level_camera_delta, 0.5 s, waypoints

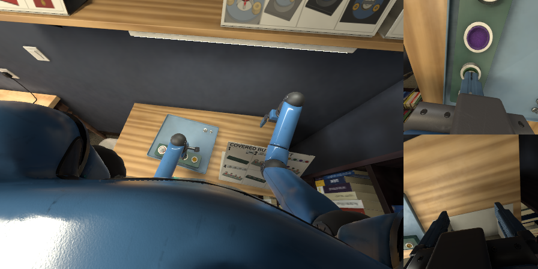R 403 680 396, 0 100 0, 97 0 -25, 94. L -113 823 270, 0 100 0, 30 0 95, 2. Base. Camera 892, 0 89 45, 100 0 0

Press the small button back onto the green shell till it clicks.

R500500500 L500504500500500500498 B500500500
